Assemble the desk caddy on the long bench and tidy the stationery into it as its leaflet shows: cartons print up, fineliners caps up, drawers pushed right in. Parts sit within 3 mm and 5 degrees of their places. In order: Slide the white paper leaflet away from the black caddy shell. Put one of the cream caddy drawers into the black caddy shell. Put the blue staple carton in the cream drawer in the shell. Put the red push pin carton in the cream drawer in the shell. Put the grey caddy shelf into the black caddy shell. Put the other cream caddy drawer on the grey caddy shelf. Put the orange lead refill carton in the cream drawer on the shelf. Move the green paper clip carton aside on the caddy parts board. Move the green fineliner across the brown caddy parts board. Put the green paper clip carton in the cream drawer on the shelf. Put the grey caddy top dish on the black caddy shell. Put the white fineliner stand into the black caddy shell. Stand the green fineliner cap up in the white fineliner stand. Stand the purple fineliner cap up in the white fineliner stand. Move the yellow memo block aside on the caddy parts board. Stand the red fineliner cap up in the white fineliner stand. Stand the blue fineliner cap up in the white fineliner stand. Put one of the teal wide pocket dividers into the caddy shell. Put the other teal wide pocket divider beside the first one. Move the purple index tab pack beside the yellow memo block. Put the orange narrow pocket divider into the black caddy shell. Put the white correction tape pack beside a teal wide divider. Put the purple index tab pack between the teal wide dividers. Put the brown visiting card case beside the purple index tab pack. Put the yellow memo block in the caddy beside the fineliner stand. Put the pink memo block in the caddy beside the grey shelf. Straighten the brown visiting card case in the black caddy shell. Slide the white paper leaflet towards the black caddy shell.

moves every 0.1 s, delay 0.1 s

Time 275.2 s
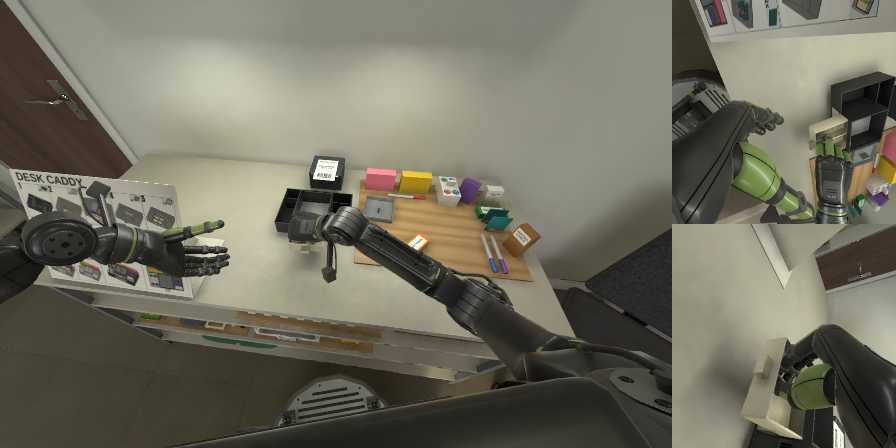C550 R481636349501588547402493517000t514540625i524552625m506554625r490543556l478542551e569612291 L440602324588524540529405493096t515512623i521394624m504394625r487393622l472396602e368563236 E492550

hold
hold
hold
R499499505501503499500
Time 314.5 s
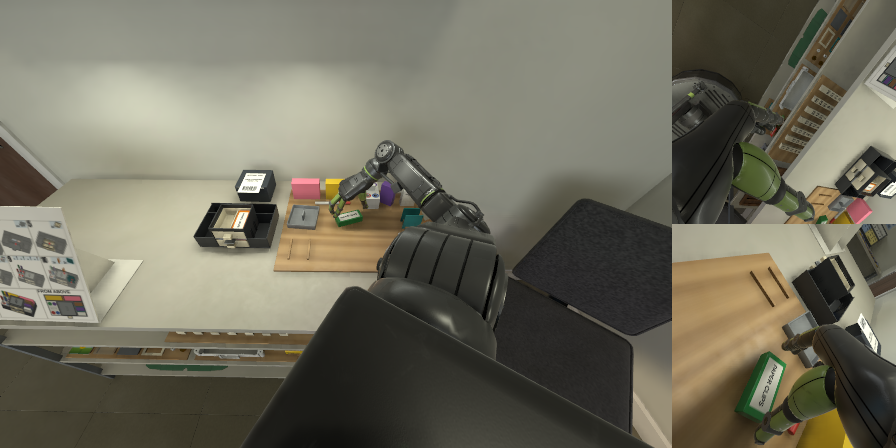C547 R513639395495599513405500468096t515489623i523600626m506605625r490541565l478539559e566594332 L389603244526524594524405518096t515512623i521394624m504394625r487393622l472396602e410564132 E442547

Rr500499501
hold
Ri499505498m500493500
Ri497505498m498474495
Rt500499500i494505498m499450476
Ri494505498m500449455
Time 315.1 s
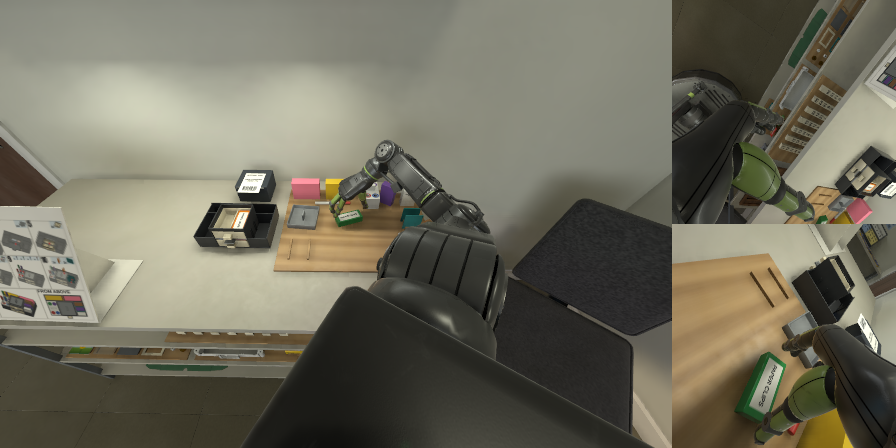C547 R513639395495599513405500468094t515489623i522600626m506595625r490540566l479539559e566594332 L389604243526524594524405518096t515512623i521394624m504394625r487393622l472396602e410564132 E442547

Ri495505498m501468460
Rm500490478
Rm501498490
Rm500499494
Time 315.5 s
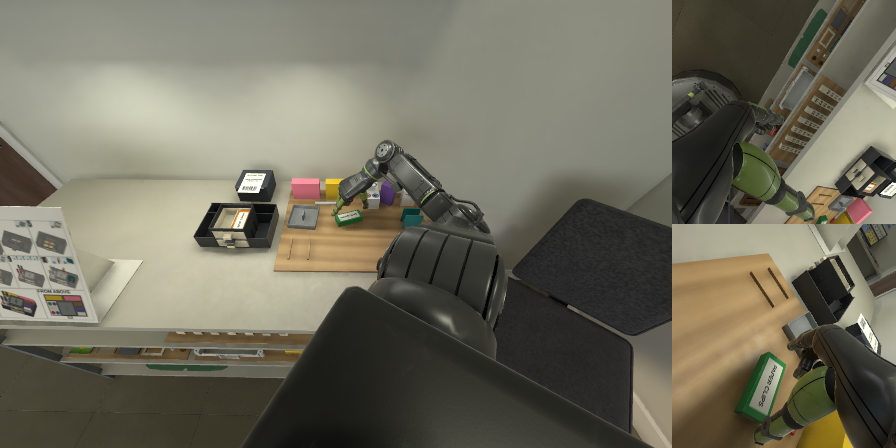C547 R513639395495599513405500468072t515488623i515606624m506544580r490540566l479539559e566594332 L389604243526524594524405518096t515512623i521394624m504394625r487393622l472396602e410564132 E442547

R501498500500501500500t500510502i500494502
R504494505502505500500t500516501i500488502
R508489511505511500500t500514499i500488501
R513484517507517499500t500510495i500489497
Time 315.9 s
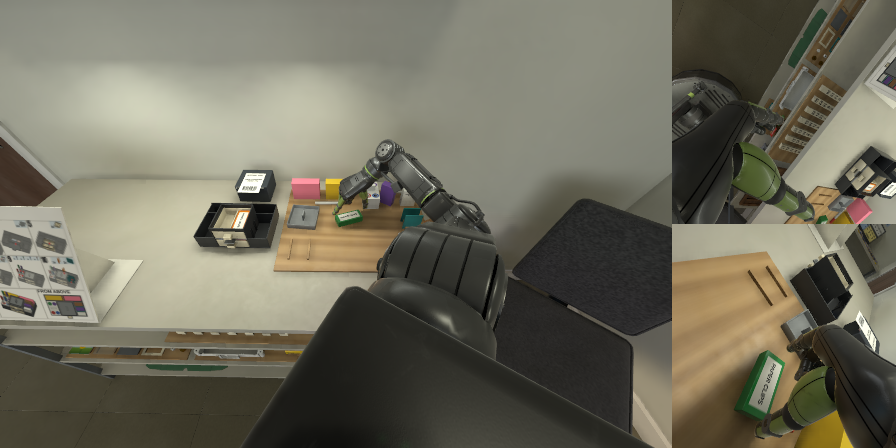C547 R514638396496599514404500471060t515497625i515600626m506543574r490540566l479539559e567594332 L389604243526524594524405518096t515512623i521394624m504394625r487393622l472396602e410564132 E442547

R517482521509522499500t500509489i500490491
R519484523509525500500t501511484i501487482
R521487525508527501500t501510487i501489486
R522491524507528502500t501512492i501490491
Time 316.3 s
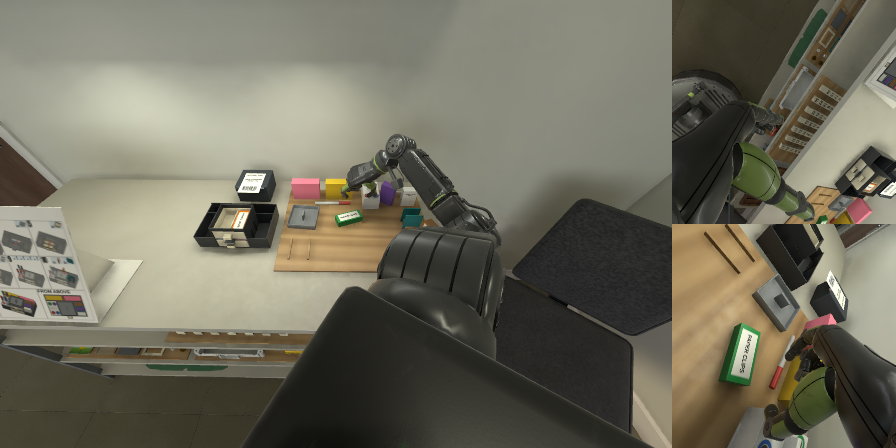C547 R521631406503596526400502503036t516512614i515582616m506543574r490540566l479539559e571595328 L389603244526524594524405518096t515512623i521394624m504394625r487393622l472396602e410564132 E442547

R523493523506529503500t500510497i501490498
R524495521504528503500t501509499
R526496520503528504500t500503499i501497499m500500499r500500499
R526497519502528505500t500498500i501496500m501500500r500501500
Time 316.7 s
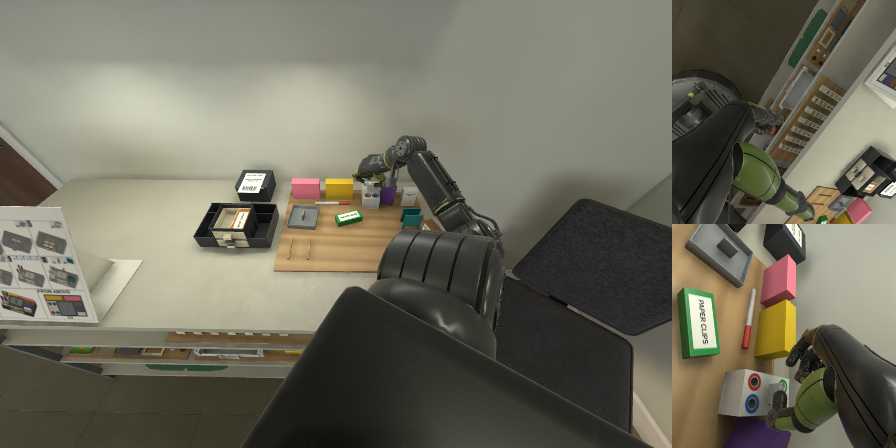C547 R533628418512594531413495549016t517525606i517569607m506543574r490540566l479539559e571599324 L389603244526524594524405518096t515512623i521394624m504394625r487393622l472396602e410564132 E442547

R527499518500529506500t500501500i500498500
R527499518499528507500t500505498i501490497m500500498r500500498l500500499
R527500517498527507500t500502500i500498500m499500500r500499500l500500501
R526501516496527507500t500502500i500498500l500499500
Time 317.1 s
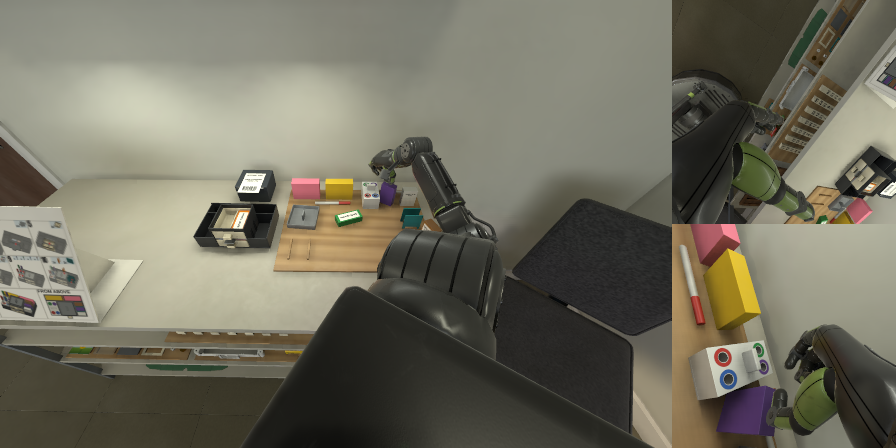C547 R544628425515596525439489578013t517527606i518565607m507543574r490541566l479540559e569600324 L389603244526524594524405518096t515512623i521394624m504394625r487393622l472396602e410564132 E442547

R525504514495527508500t501509498i501493498m500500499r500500499l500500499
R523506512494525508500t500501500i500499500m500500501r500501500l501500500
R520509511494523508500t500499501i499503501l500500501
R517510509494520507500
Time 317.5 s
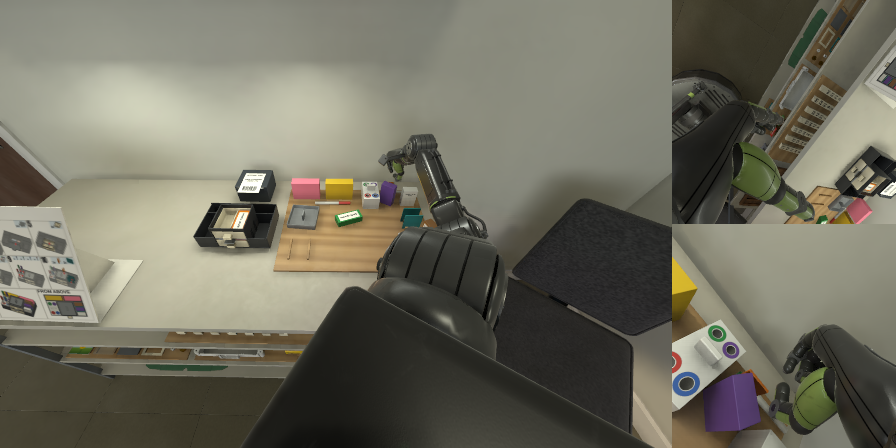C547 R556631432509599511481491598005t517532605i518560606m506543573r490540565l479539559e564598330 L389603243526524594524405518096t515512623i521394624m504394625r487393622l472396602e410564132 E442547

R514512507494516506500r500500501
R510511505495512505500
R507507503497508503500
R504503501498504501500
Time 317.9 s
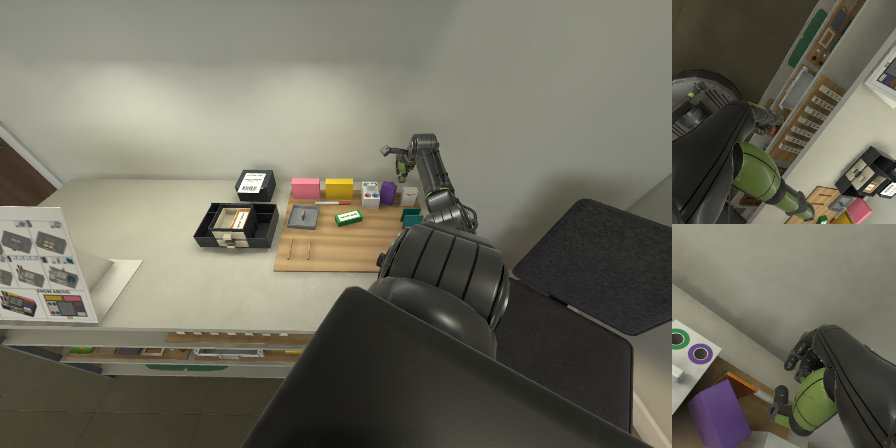C547 R561636434501600502502498600010t517529606i518565607m506543574r490540566l478539560e561596334 L389603243526524594524405518096t515512623i521394624m504394625r487393622l472396602e410564131 E442547

hold
hold
hold
R501502498499506500500t500498500i500502500
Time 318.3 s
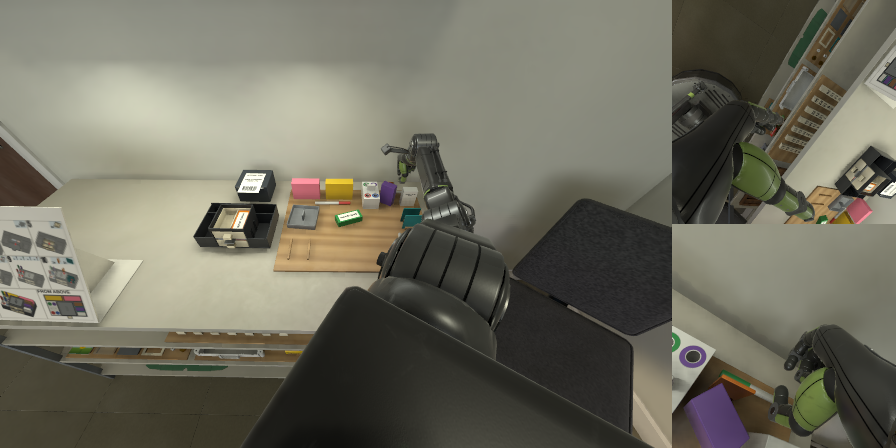C547 R562637435500600500506500600010t517529606i518565607m506543574r490540566l478539560e561595335 L389603243526524594524405518096t515512623i521394624m504394625r487393622l472396602e410564131 E442547

R503504498498511501500
R503505497497513501500
R503505497496514500500t500499500
R503504498497512500500
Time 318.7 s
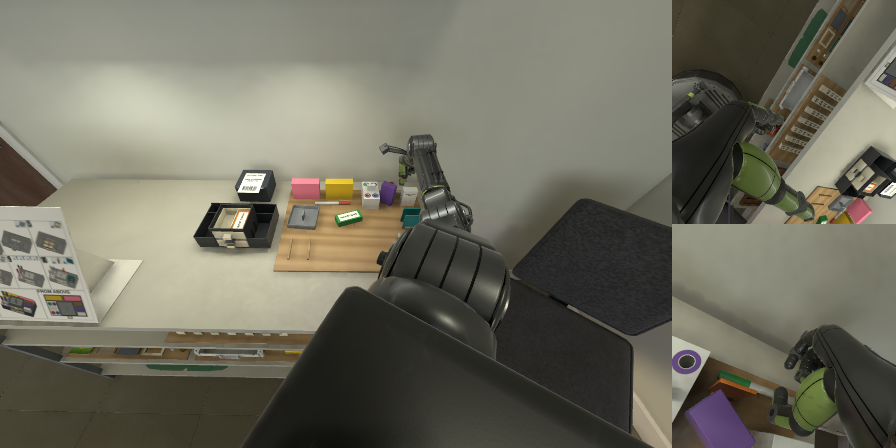C547 R563639434499600497519503598013t517527606i518567607m506543574r490540566l478539560e559595336 L389603243526524594524405518096t515512623i521394624m504394625r487393622l472396602e410564131 E442547

R502505498498508500500
R500514498499504500500
R499521499
R499522500
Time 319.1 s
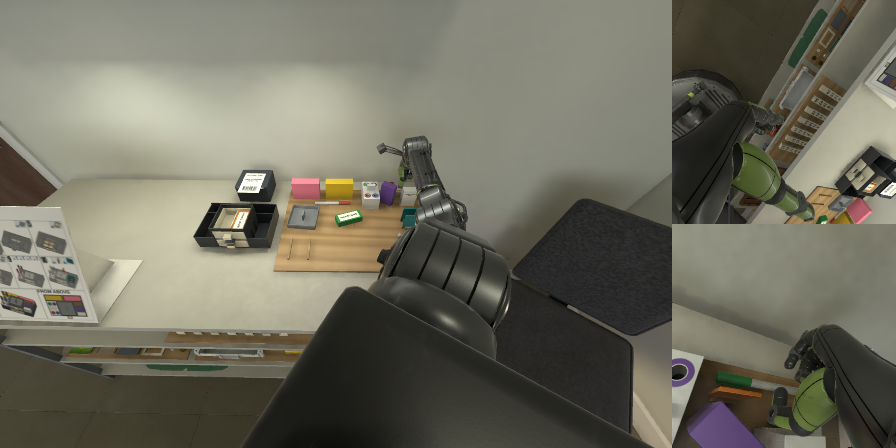C547 R564643434498600493532507595013t517527606i518567607m506543574r490540566l478539560e557595337 L389603243526524594524405518096t515512623i521394624m504394625r487393622l472396602e410564132 E442547

R499520500
R499516499
R499511499
R500506499
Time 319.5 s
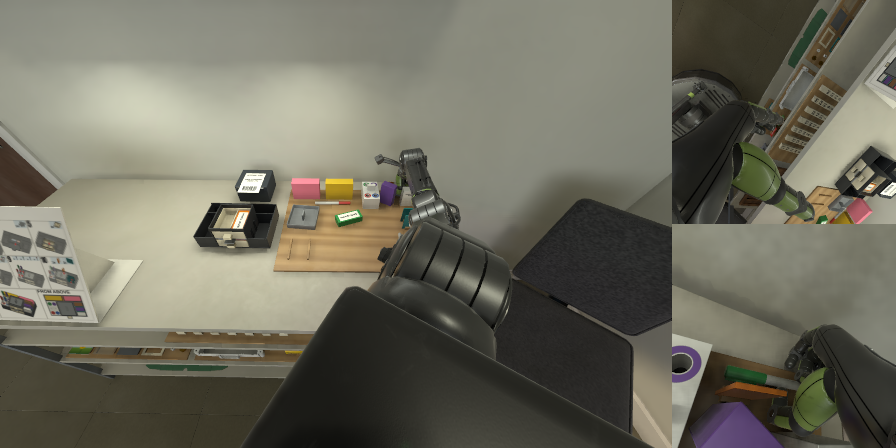C547 R563653434498600493532507595013t517527606i518567607m506543574r490540566l478539560e554596338 L389603243526524594524405518096t515512623i521394624m504394625r487393622l472396602e410564131 E442547

hold
R500500498
Ri499501501
Rt500505500i500496501
R501500497
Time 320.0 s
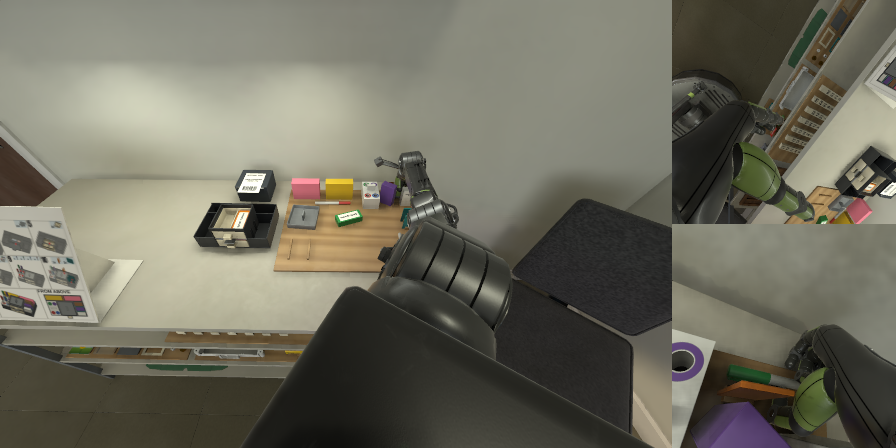C547 R563654434498600494532506595013t517527606i518567607m506543574r490540566l478539560e554596338 L389604244526524594524405518096t515512623i521394624m504394625r487393622l472396602e410564132 E442547

R502500497
Ri500495500
R501500497t500501500i500496501
Rt500501500i500496501
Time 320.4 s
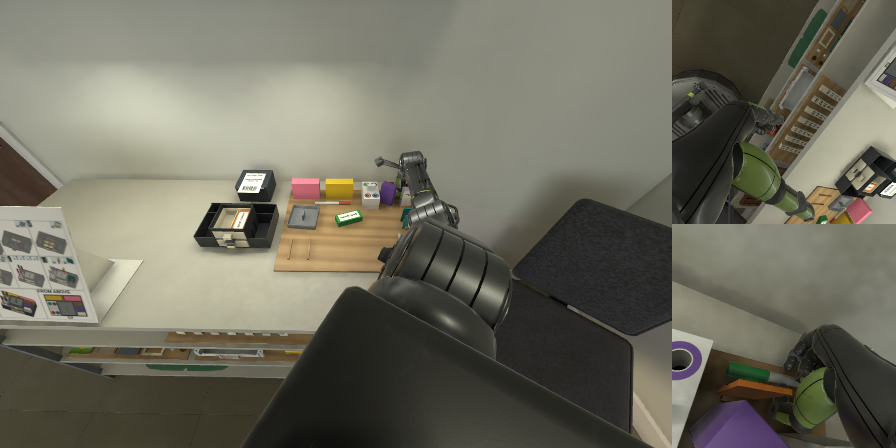C547 R564654434498600494532506595006t517532606i518563607m506543574r490540566l478539560e554596338 L389604244526524594524405518096t515512623i521394624m504394625r487393622l472396602e410564132 E442547

Rt500502500i500496501
Rt500503500i500495500
Rt500503500i500495500
Rt501500500i500499500
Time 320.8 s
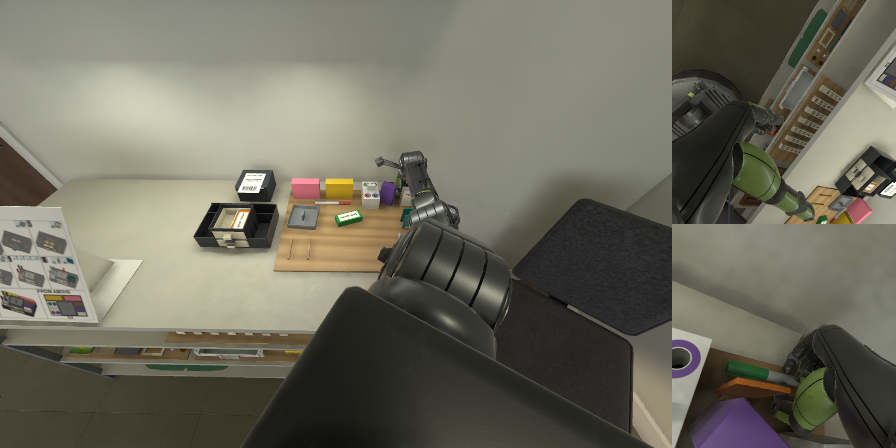C547 R564654434498600494532506595002t517534607i518558608m506543574r490540566l478539560e554597338 L389604244526524594524405518096t515512623i521394624m504394625r487393622l472396602e410564132 E442547

R500496499t501501499i501498499m500501499r500500499l501500499
R500491499t501503497i501496497m500500497r500500497l501500497
R500486500t500506497i501495497
R500483499t500505497m500500497r500500497l501500497
